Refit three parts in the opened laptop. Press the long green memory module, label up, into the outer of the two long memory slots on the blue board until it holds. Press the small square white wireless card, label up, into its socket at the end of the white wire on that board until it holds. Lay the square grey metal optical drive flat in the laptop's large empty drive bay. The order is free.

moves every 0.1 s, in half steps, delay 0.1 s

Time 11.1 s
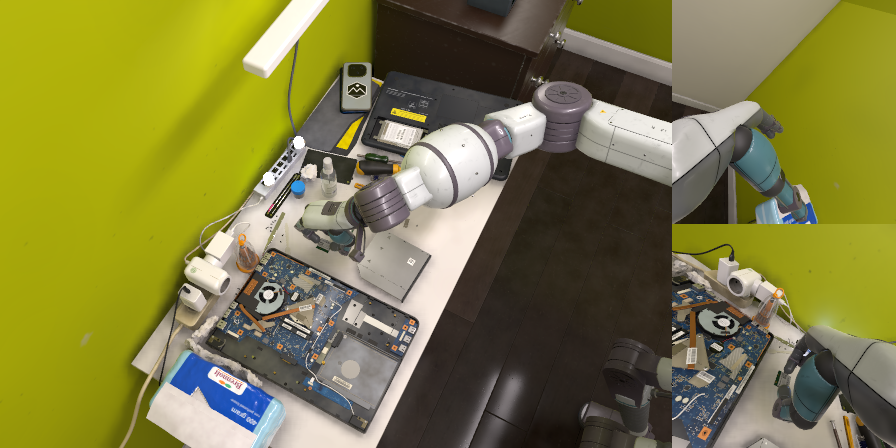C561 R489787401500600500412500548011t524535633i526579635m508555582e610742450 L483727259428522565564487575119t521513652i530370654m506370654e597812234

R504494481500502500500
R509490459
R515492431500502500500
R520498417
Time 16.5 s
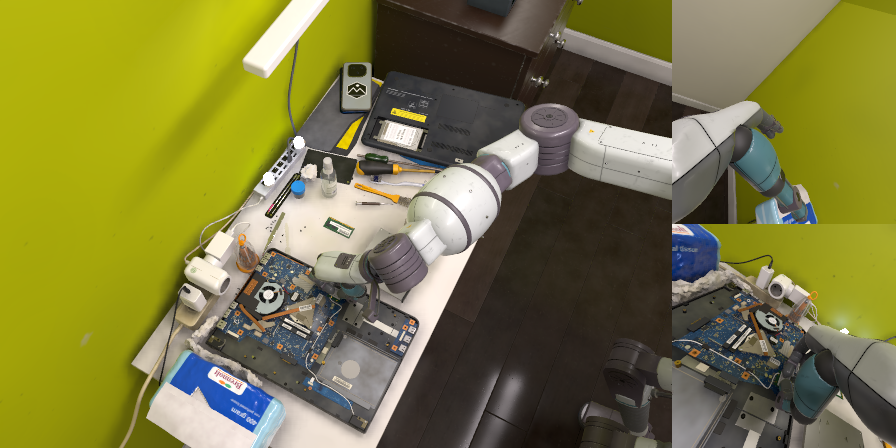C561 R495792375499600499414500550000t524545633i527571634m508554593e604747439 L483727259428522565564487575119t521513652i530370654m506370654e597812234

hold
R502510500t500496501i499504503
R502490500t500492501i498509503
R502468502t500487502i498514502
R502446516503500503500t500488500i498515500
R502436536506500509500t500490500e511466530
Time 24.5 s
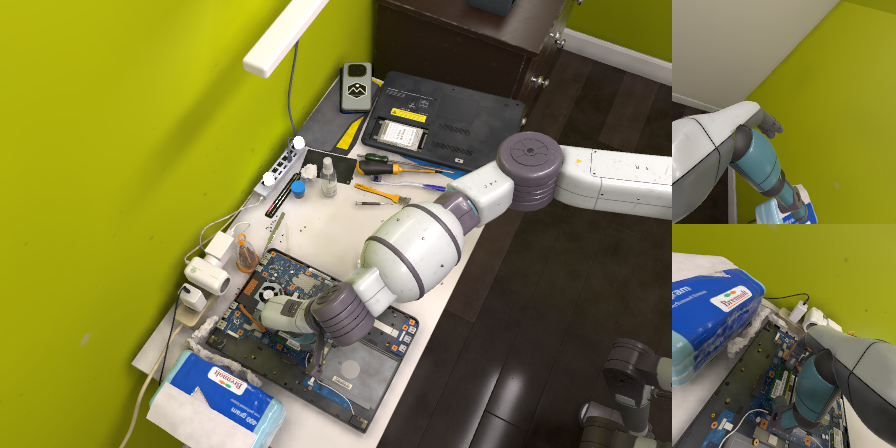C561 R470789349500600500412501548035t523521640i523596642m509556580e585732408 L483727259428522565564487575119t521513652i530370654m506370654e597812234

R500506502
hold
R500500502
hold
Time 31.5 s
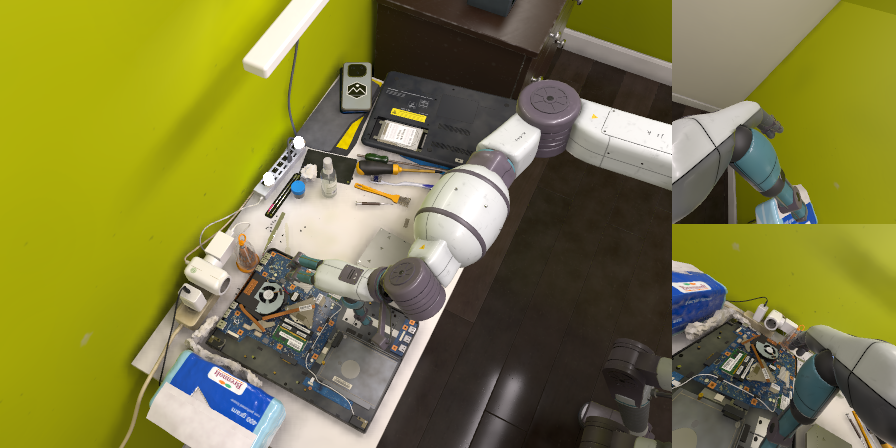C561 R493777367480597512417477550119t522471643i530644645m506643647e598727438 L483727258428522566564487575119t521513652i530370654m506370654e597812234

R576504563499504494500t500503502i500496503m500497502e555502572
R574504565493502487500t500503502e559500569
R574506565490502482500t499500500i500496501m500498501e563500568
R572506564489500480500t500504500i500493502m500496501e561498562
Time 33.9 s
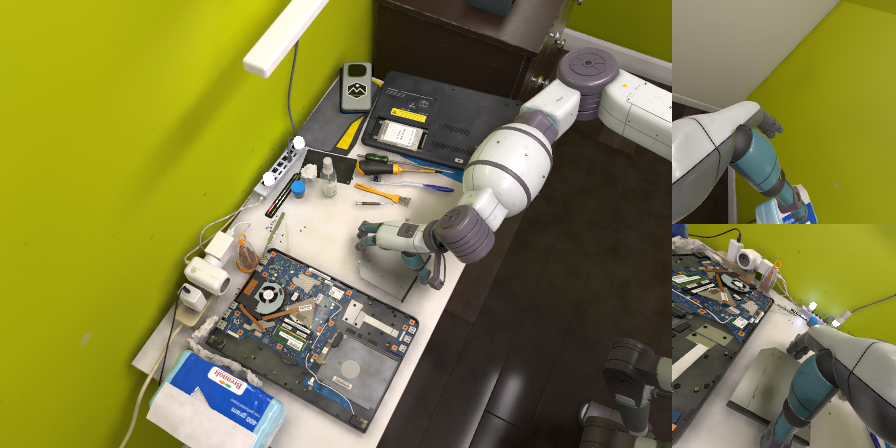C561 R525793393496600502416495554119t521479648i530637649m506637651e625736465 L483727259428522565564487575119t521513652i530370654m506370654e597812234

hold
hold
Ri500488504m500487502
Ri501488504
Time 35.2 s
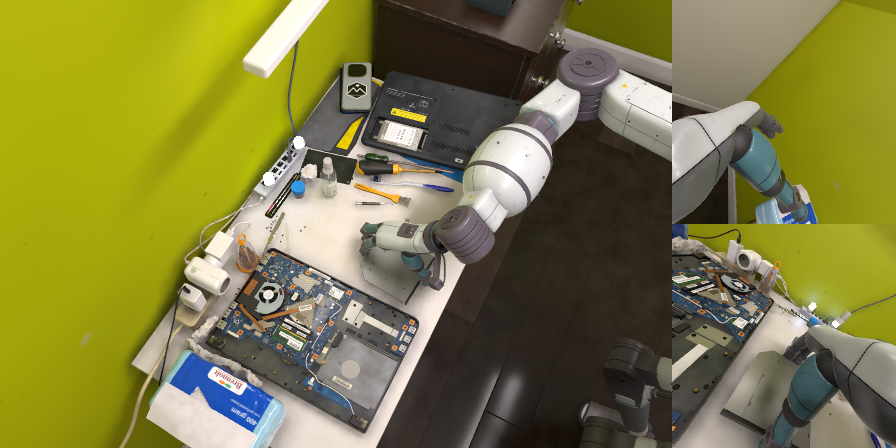C561 R524793393495600503416495554119t522473646i531619655m505619653e625736465 L483727259428522565564487575119t521513652i530370654m506370654e597812234

hold
R502498500
R502492500
R500486500
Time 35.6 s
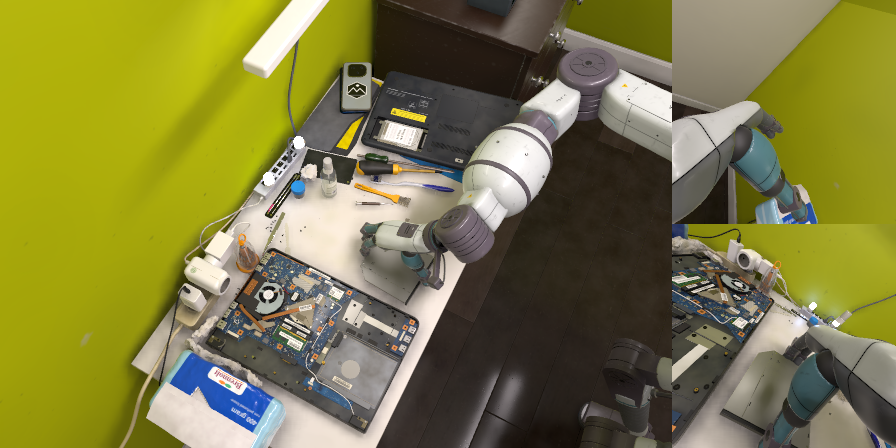C561 R525793393496600502416495554119t522473646i531619655m505619653e625736465 L483727259428522565564487575119t521513652i530370654m506370654e597812234

R500480500e496484501
R500470498e494478499
R500460498e496476501
R500456500e496476501
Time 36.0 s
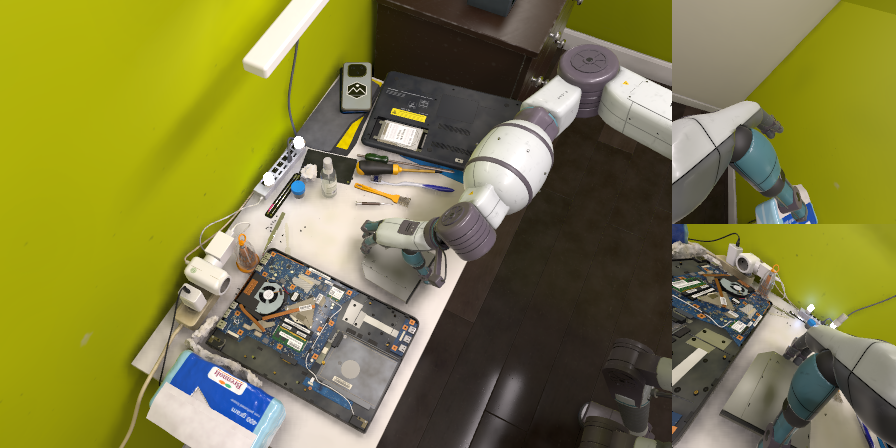C561 R525790393496600503416495554119t523473646i531619655m505618653e624733466 L483727259428522565564487575119t521513652i530370654m506370654e597812234

R500458502
R500474502
hold
hold
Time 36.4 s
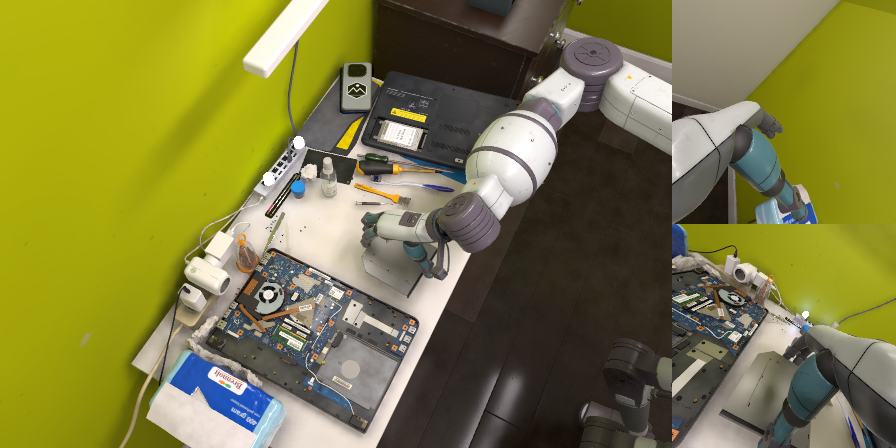C561 R525782393496600502416495554119t523473646i531619655m505618653e624729466 L483727259428522565564487575119t521513652i530370654m506370654e597812234

R493498477
R487494452
R478492421502498500500e444498451
R474492403502496500500e432494437 L500500498
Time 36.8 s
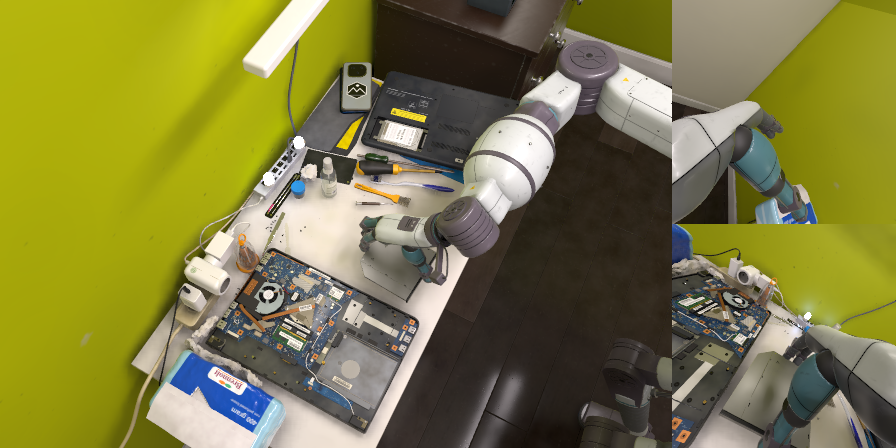C561 R523781388496600502416495554119t523473646i531619655m505618653e621730463 L483727259428522565564487575119t521513652i530370654m506370654e597812234

R471496390500494500500e428496426
R471498390e431502421
R471500390500496502500e434504419
R471502390500494502500e437504414 L500502500
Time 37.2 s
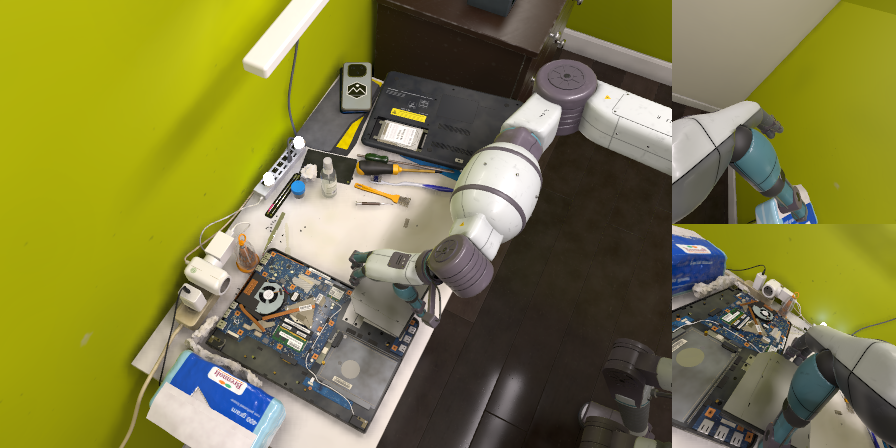C561 R518781367496600502414496552119t523473646i531619655m505618653e607729449 L483727259428522565564487576119t521513652i530370654m506370654e597812234

R471502390500494500500e444504414
R471502392500496500500e447502412
R474508403500496502500e457504419
R477516419e466506430
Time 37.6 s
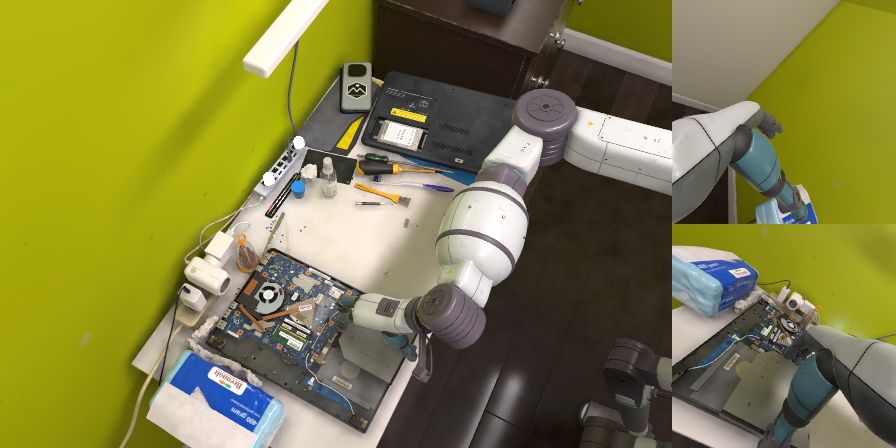C561 R511781345496600503413496549119t523473646i531619655m505618653e594730431 L483727259428522565564487576119t521513652i530370654m506370654e597812234

R484522440
R490526455
R495516477
R498506492
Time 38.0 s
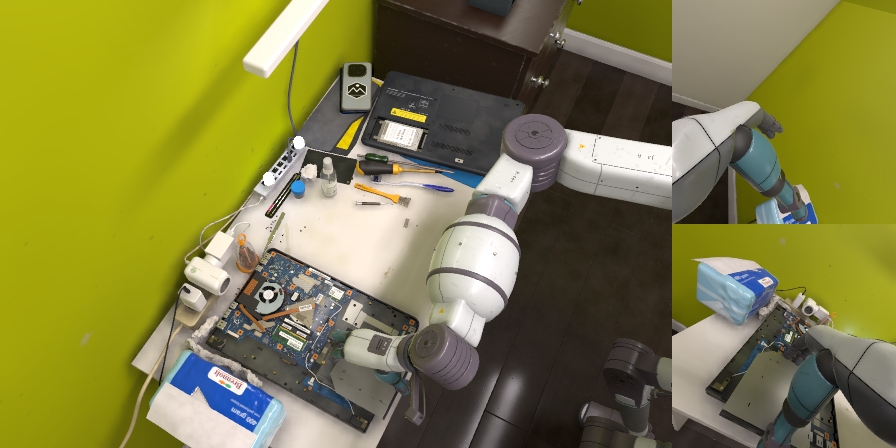C561 R508785331496600503412495548119t523473646i531619655m505618653e589732418 L483727258428522565564487576119t521513652i530370654m506370654e597812234

hold
hold
R500502502496498501500
R500504502493500504500 L500500500
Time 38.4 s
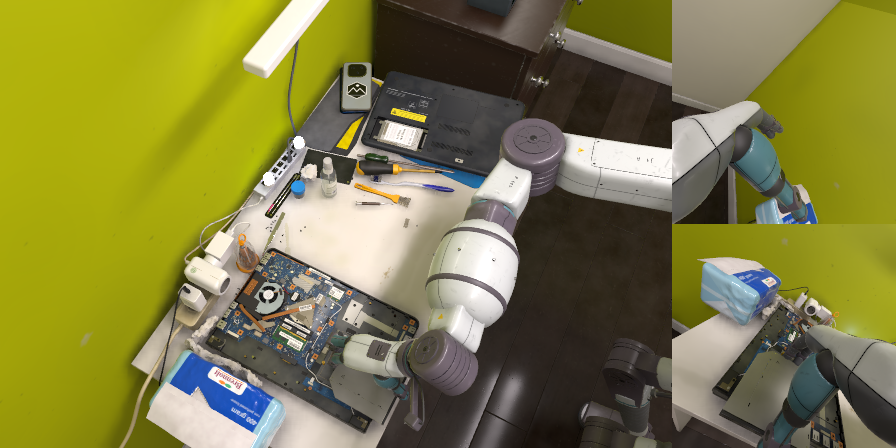C561 R507786330495600503412495548119t523473646i531619655m505618653e588733417 L483727259428522565564487575119t521513652i530370654m506370654e597812234

R500504502491500504500
R502504500493500504500
R502506500
R500508500
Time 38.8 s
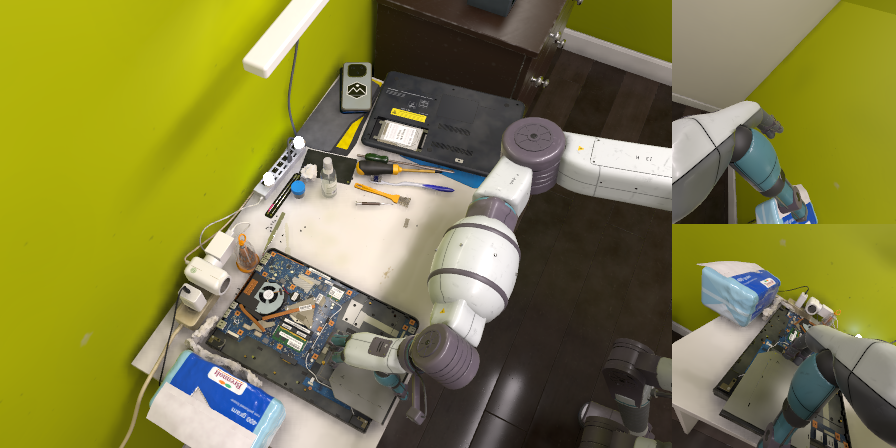C561 R507788330493600497412495548119t523473646i531619655m505618653e590736420 L483727259428522565564487575119t521513652i530370654m506370654e597812234

R500506502
R500504502
R501502504
R503500503
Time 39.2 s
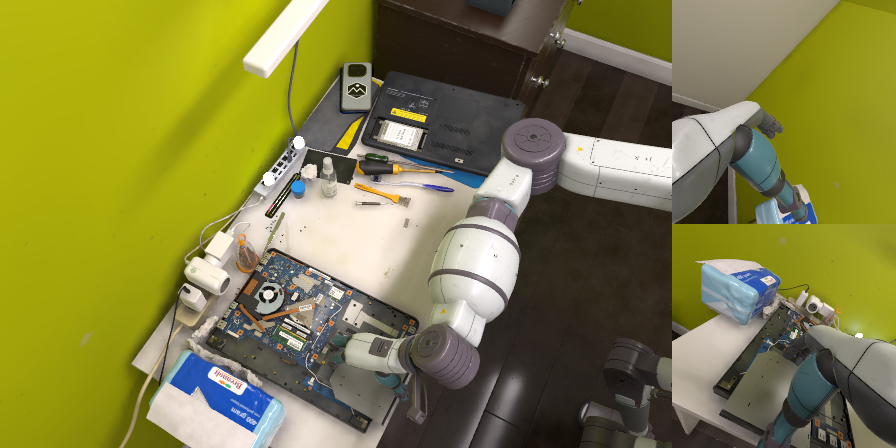C561 R507789330493600497412495548119t523473646i531619655m505618653e590737421 L483727259428522565564487575119t521513652i530370654m506370654e597812234

R503500503
R500502500502500500500
R500504500503500497500
R500504498505500497500
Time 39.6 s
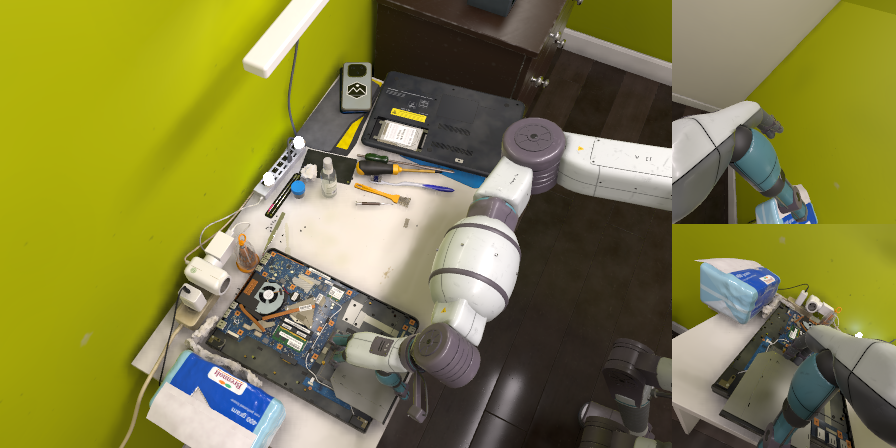C561 R508789330493600498412495547119t523473646i531619655m505618653e590737420 L483727259428522565564487575119t521513652i530370654m506370654e597812234

R500502498507500496500
R500502498
R500502498504500499500
Re497492497
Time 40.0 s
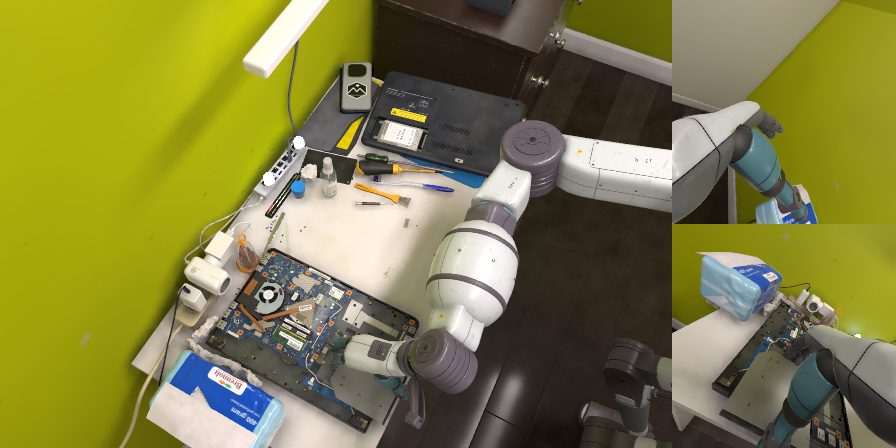C561 R508790330495600501412495547119t523473646i531619655m505618653e590736419 L483727259428522565564487575119t521513652i530370654m506370654e597812234

hold
hold
R500502500t500498499i500499500m500499500
Rt500494497i500499500m500499500
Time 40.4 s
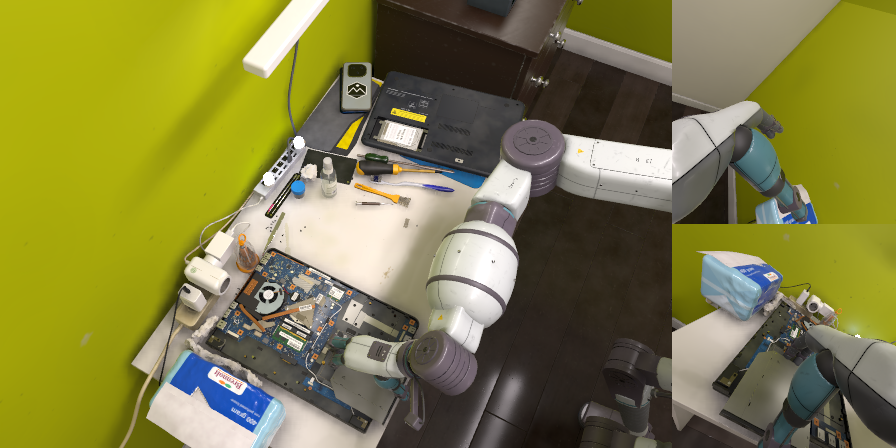C561 R508790330495600502412495547119t523473646i531619655m505618653e589735418 L483727258428522565564487575119t521513652i530370654m506370654e597812234

Ri500499500m500499500
Rt499499499
Rt499499499i500501500m500500501
Rt499497498m500501500
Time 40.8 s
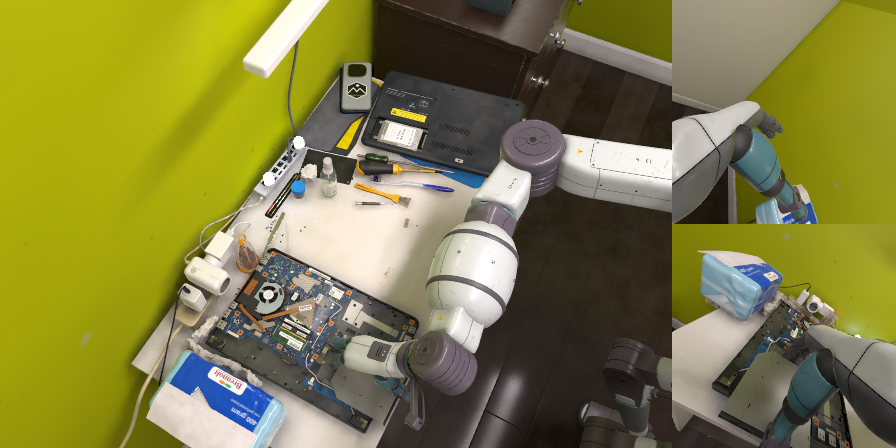C561 R508790330495600502412495547119t522467643i531618655m505618653e589735418 L483727259428522565564487575119t521513652i530370654m506370654e597812234

Rm500500499
Rt500498499m500500499
Ri500499500
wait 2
R502496500503500505500
R502488500507500511500
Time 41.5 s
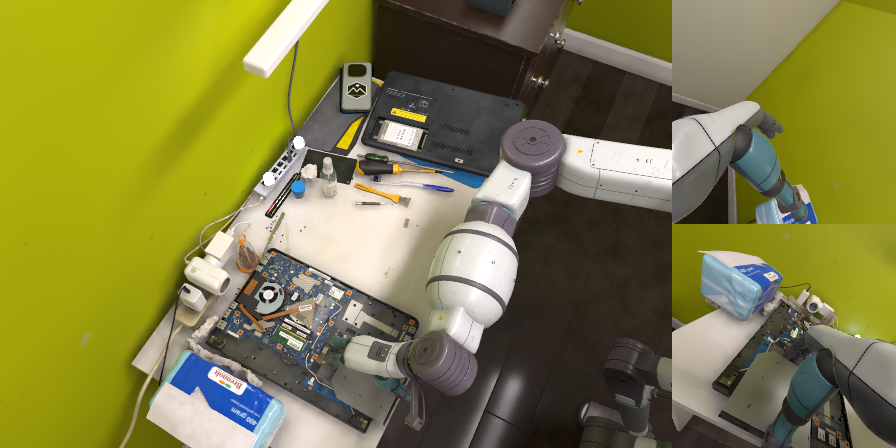C561 R508790330495600502412495547119t521464641i531619655m505619652e589735418 L483727259428522565564487575119t521513652i530370654m506370654e597812234

R504480499510500518500
R504478501511500522500
R503484503511500520500t499500500
R497488505507500515500m500500501e500504498
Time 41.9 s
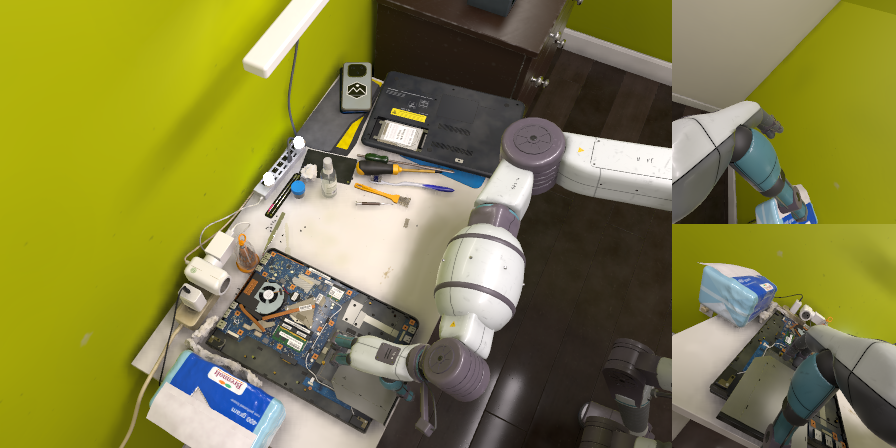C561 R508786331482598509414479546119t521464641i531619655m505619652e589732418 L483727259428522565564487575119t521513652i530370654m506370654e597812234

R491496506t499499499e504520499
R487498507502500502500e504524499
R484500510t499500500
R483500508t499500500
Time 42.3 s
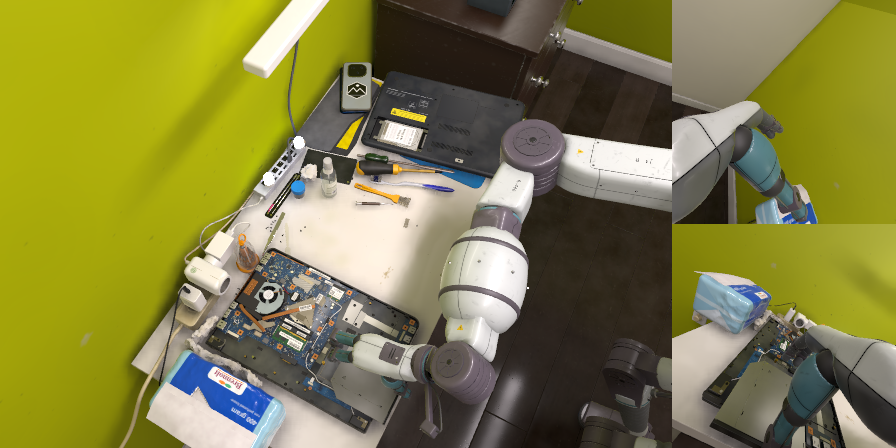C561 R506785332478597512415475546119t520463640i531619655m505619653e589735418 L483727259428522565564487575119t521513652i530370654m506370654e597812234

R483500508t498500500
R485500507t498501501
R488500509t499502501
R489500507
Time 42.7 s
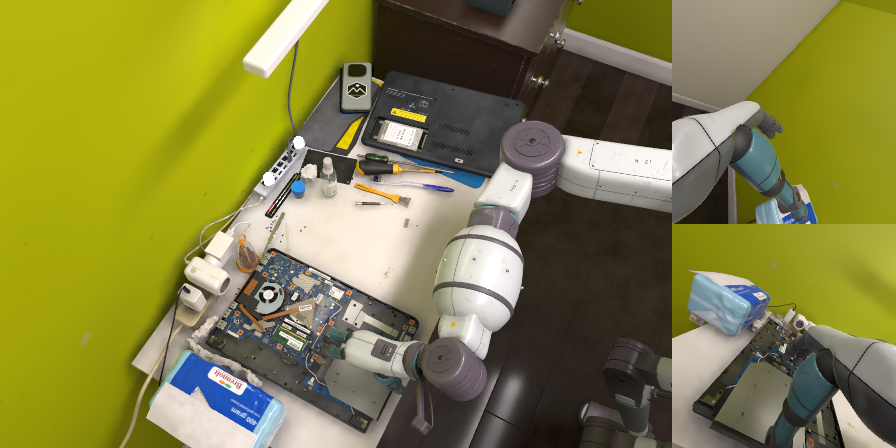C561 R503785334478597512415474546119t519465642i531619655m505619653e589736419 L483727259428522565564487575119t521513652i530370654m506370654e597812234

Rt501500500
Rt502500500
Rt503500500
hold
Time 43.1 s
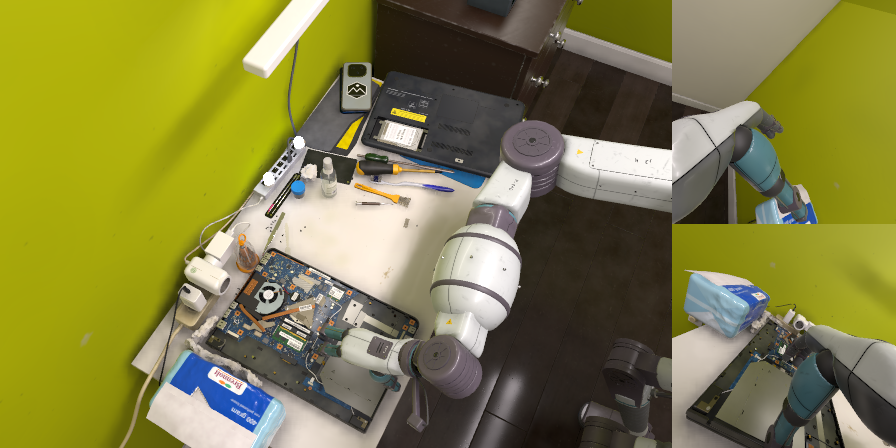C561 R502785334478597512415474546119t520464641i531619655m505619653e589736419 L483727259428522565564487575119t521513652i530370654m506370654e597812234

R500498500t500499500
R505486497
R513470495t498499499
R523456501500498502500e501474514
R528452514501494504500
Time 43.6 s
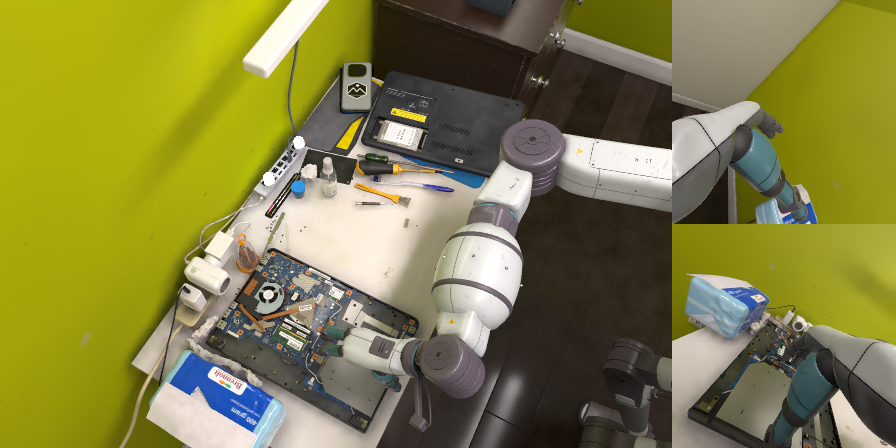C561 R503782334477597512415474545119t520464642i531619655m505619653e589735419 L483727259428522565564487575119t521513652i530370654m506370654e597812234

R533448536502486510500
R540450557505480513500e540470587
R545448570505478515500e551462599
R547448569505478515500e560464601
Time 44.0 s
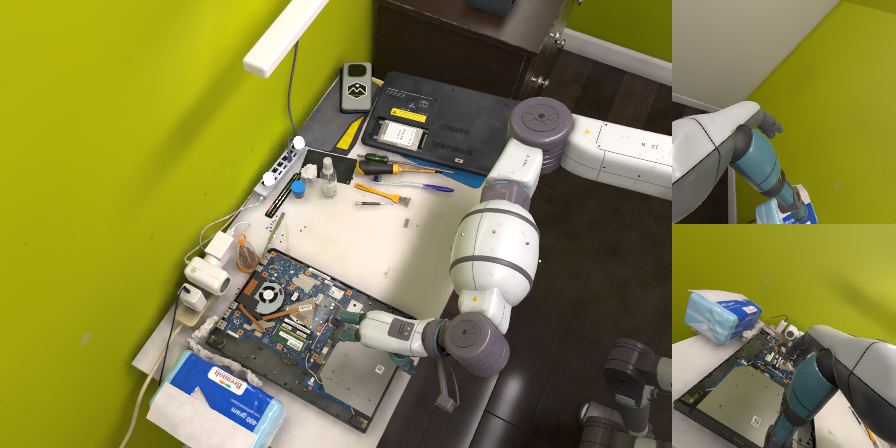C561 R509772340470595512413468537119t519462640i531619655m505619653e594729430 L483727258428522566564487575119t521513652i530370654m506370654e597812234

R544452566505478515500e565470598
R540456561505478513500e565472588
R532466550504484509500
R523474536502488508500
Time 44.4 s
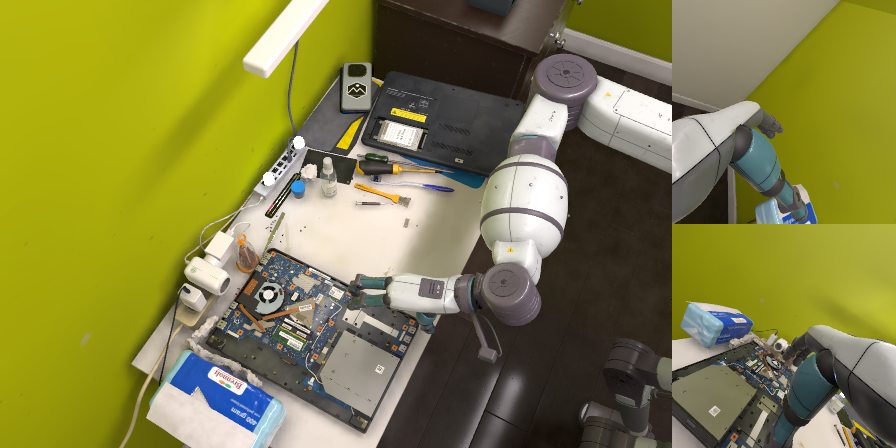C561 R518761353458590510413456522119t519462640i531619655m505619653e607722450 L483727259428522566564487575119t521513652i530370654m506370654e597812234

R510488518
L500500498
R498500500
hold
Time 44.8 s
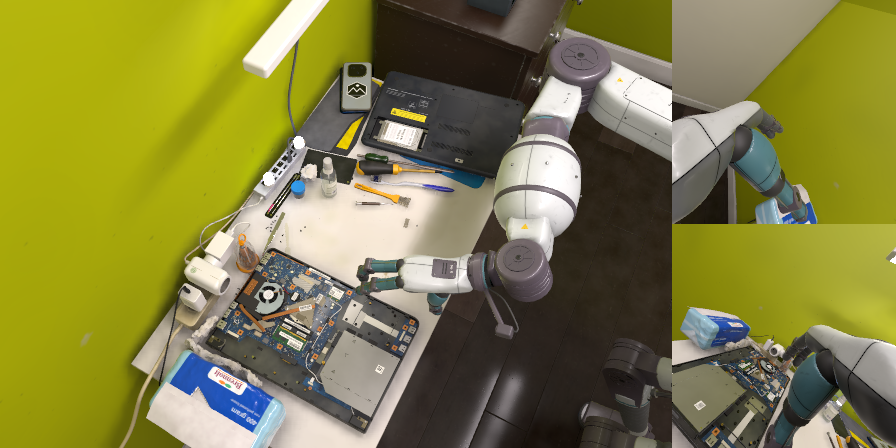C561 R521758358454588509413453517119t519462640i531619655m505619653e613721457 L483727259428522565564487575119t521513652i530370654m506370654e597812234

hold
L500500500
hold
hold
hold
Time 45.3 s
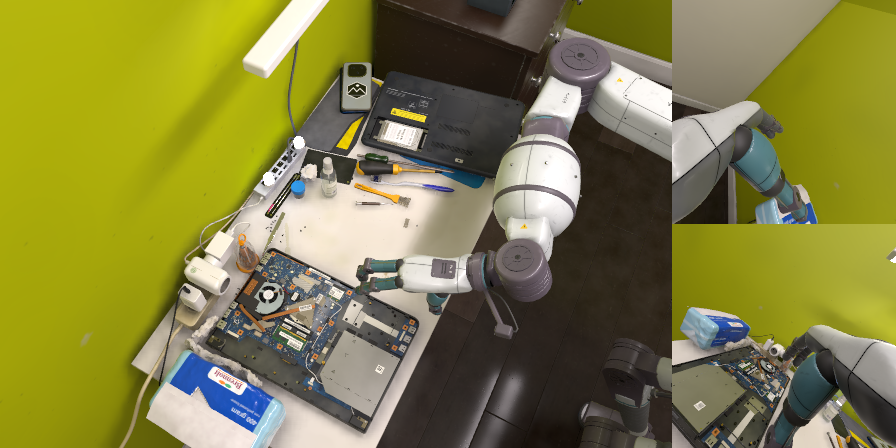C561 R521758358454588509413453517119t519462640i531619655m505619653e613721457 L483727259428522565564487575119t521513652i530370654m506370654e597812234

hold
hold
hold
hold
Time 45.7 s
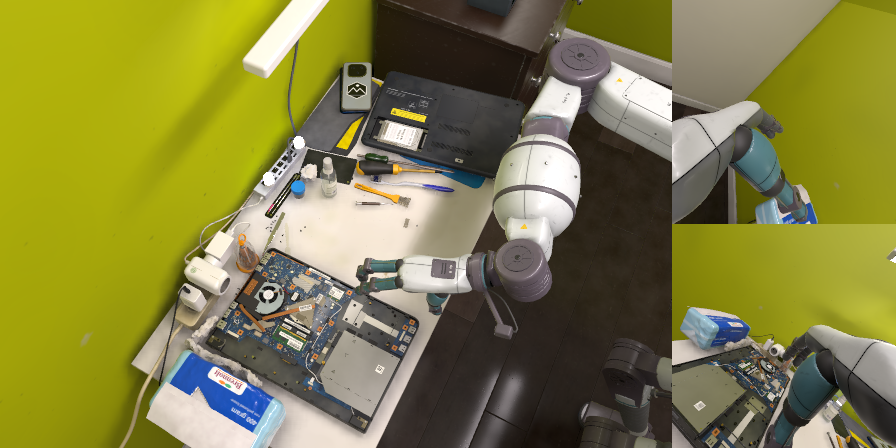C561 R521758358454588509413453517119t519462640i531619655m505619653e613721457 L483727258428522565564487575119t521513652i530370654m506370654e597812234

hold
hold
hold
hold
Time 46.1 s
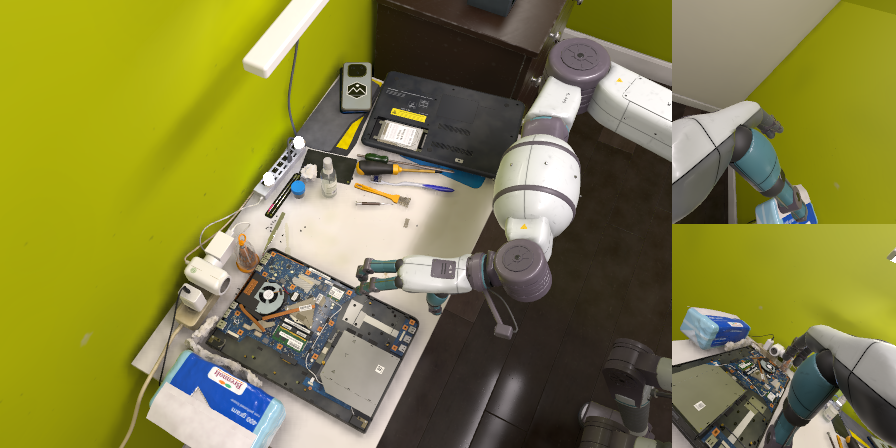C561 R521758358454588509413453517119t519462640i531619655m505619653e613721457 L483727258428522565564487575119t521513652i530370654m506370654e597812234

done
